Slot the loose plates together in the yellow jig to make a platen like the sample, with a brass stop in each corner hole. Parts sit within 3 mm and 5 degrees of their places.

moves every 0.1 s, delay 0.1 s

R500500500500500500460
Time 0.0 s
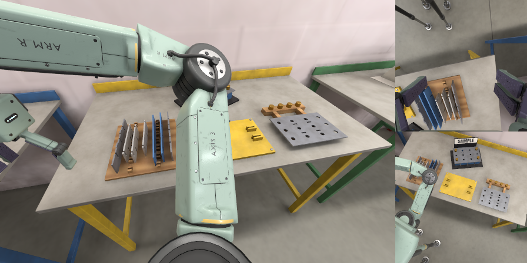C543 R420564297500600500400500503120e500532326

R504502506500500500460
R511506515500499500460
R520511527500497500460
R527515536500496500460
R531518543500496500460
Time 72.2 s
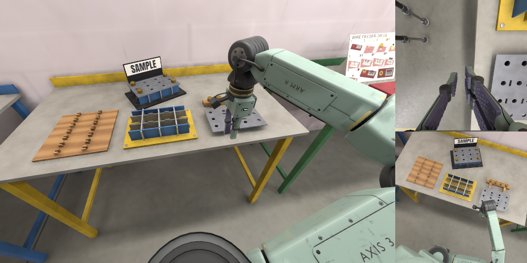C543 R528589347500600500480500598015e581545275

B491461500
B491464499
B492466500
B493468500
B494472500
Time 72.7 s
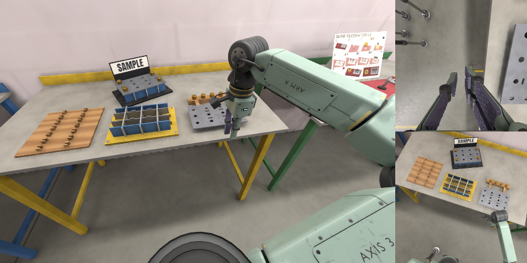C543 R528589348500600500480500598015e580545275

B494475500
B495479500
B496483500
B497487500
B498491500
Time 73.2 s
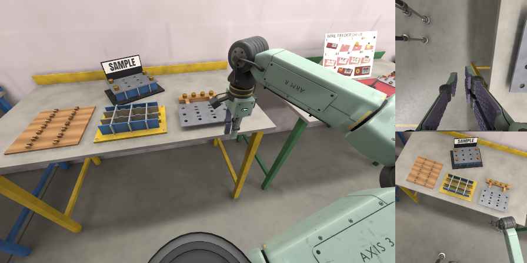C543 R528589347500600500480500598015e579545275

B499495500
hold
hold
hold
hold
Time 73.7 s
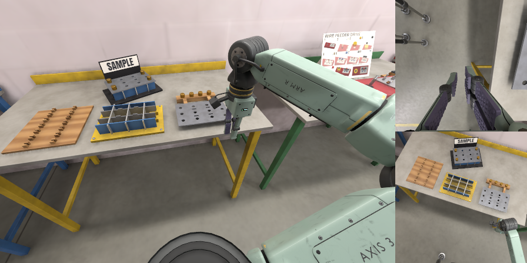C543 R528589347500600500480500598015e579545275

hold
R499501500
R496503501501498502500
R492506503501496504500e501501499
R488509505502495506500e501499497
R483511506503493508500e501500497
R478514506505491511500e502504497
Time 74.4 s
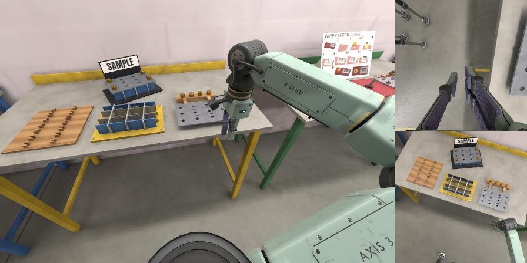C543 R524592349494600502475497597015e579546275

R474515507506490513500e503504496
R470516508507489515500e503504495
R467516509509489516500e503505495
R464515510511489518500e504506494
R462512510513489519500e505506493
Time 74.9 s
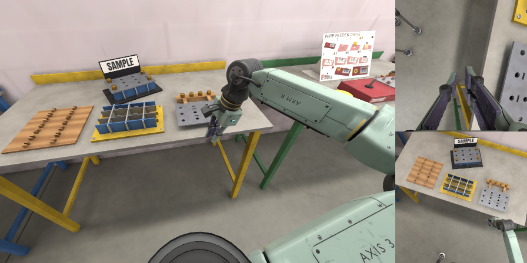C543 R509600353469595510461478589015e581547273

R463509511515490520500e505507492
R463507512517492520500e505508491
R466503513518495520500e505508491
R470499514519497520500e505508491
R476496515521500519500e505509490
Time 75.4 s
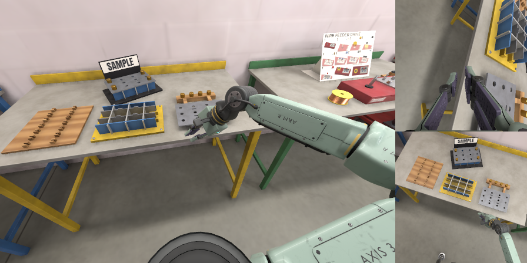C543 R491604359438574527462442572015e583550270

R483494517522503517500e505509490
R490493517522506515500e505509490
R498493518521509512500e505508490
R505493518520512510500e505508490
R513494517519515508500
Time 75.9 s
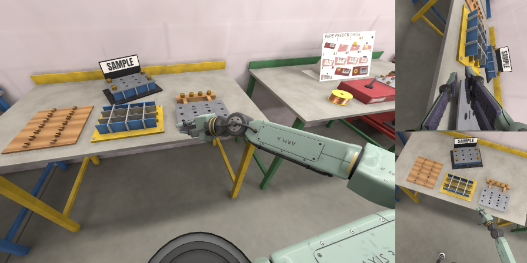C543 R485601368427541555486413547015e585554265

R519496515517517505500e504506490
R524499512515518503500
R528502510513519500500e503506492
R530503508511518499500e503506493
R531505505509518497500e502504494
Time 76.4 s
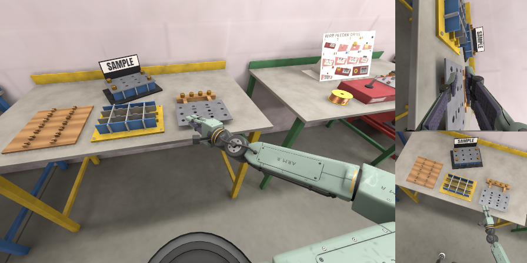C543 R496600374446518582502403522015e586558261

R530506502507517497500e502503494
R528507500505516496500e502503495
R525506498504513496500e501502496
R522507497503512496500e501502498
R517505497502509497500e501501498
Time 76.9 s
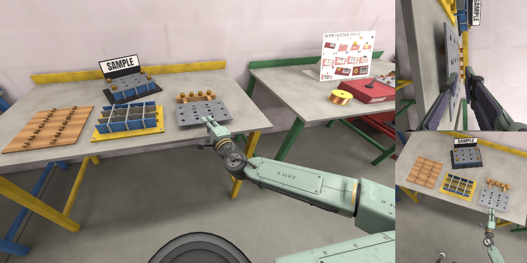C543 R511603375471511595500401512015e587559258

R512504498500507497500e500501499
R508502499500504498500e500500499
hold
R501500500
hold
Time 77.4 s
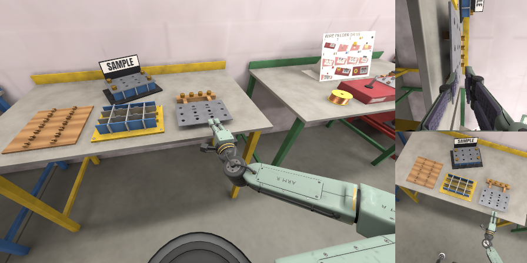C543 R515605374480511597498401511015e587560258

hold
R498507507500500500503
R496513514500500500503
R495516519500500500503
R495514520
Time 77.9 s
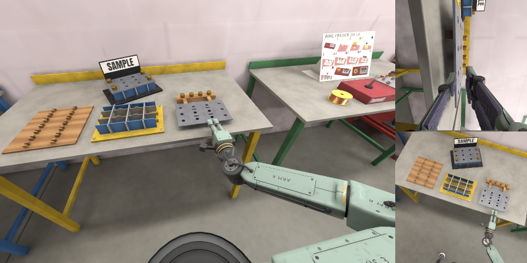C543 R514609379480511597498401511018e587564264

R496509520
R496504520
R496501520
R496501519
R497501517
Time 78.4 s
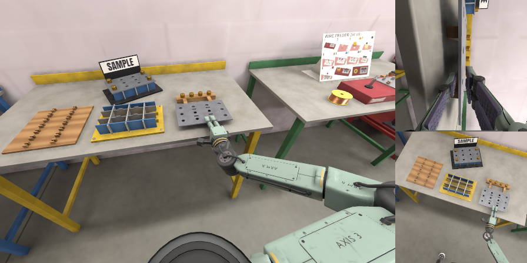C543 R512611389480511597497401511018e585567274

R497500513
R498497507502500501500
R500495502504500501500
R501496500
hold
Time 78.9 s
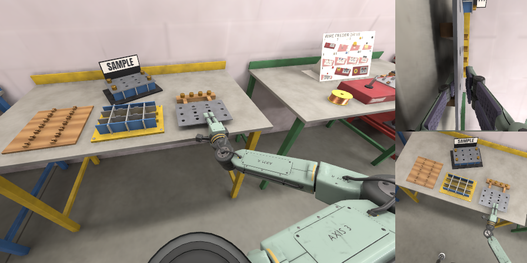C543 R511610393480507598499400507018e584569277

hold
R500499500500500500482
hold
hold
hold
R500497499
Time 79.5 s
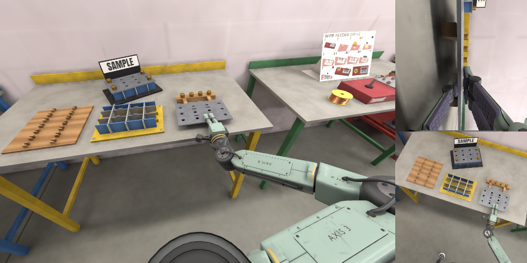C543 R511610393480507598499400507005e584570277

hold
hold
hold
hold
hold
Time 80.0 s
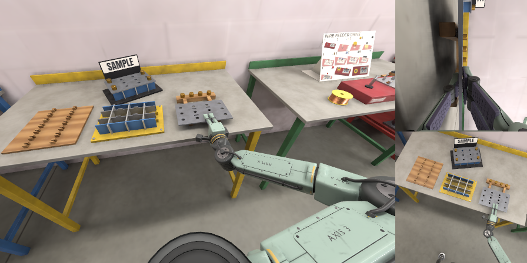C543 R511610393480506598499400506005e584570276

R500491499503500501500
R499484499507500502500
R496478497509500502500
R490476496509500501500e501513499
R479475493508500502500e498510507
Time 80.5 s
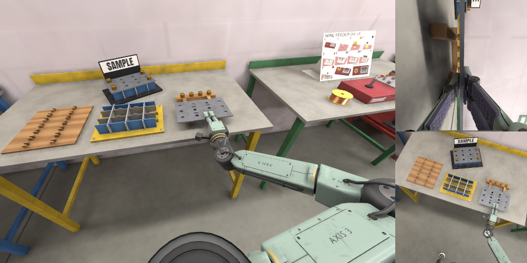C543 R510605392480501598499400501005e585571276

R471478491e493493518
R465479489e489482525
R462481488e486485528
R459485489e481485534
R456489489e477492538
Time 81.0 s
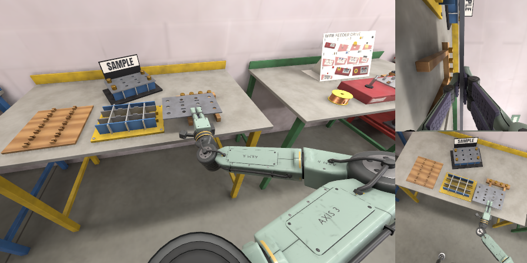C543 R493597386481499598500400499005e578561289

R452492490e475500541
R451495490e469499544
R449496490e463501546
R450496490
R450497490504498502500e458507541
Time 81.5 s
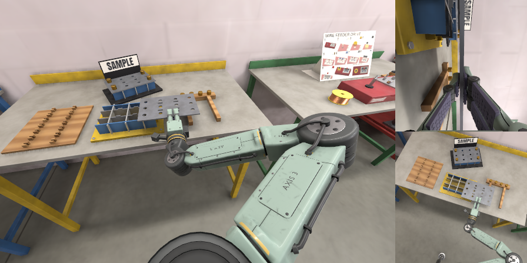C543 R468597381481499598499400499005e561559311

R451496490e452500538
R451495489505498502500
R450497489
R453497490e449501527
R457497491504499502500e449494522
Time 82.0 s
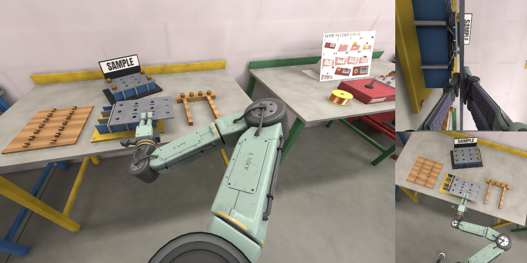C543 R443598376480498598500400498005e536561328

R464495492
R471496493
R481495496
R487496497
R495496498
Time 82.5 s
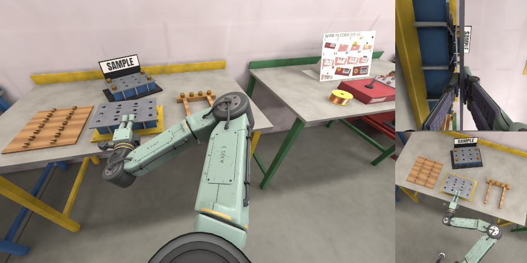C543 R429598374479497598501400497005e521562334

hold
hold
R500495500
R500496500
R500499500
R501503499
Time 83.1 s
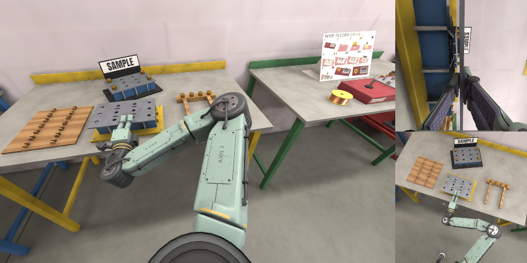C543 R428598373479497598501400497005e521562334

R501504499503501502500
R500503500
R500501500
R500503499500500500510
R500501499500500500508
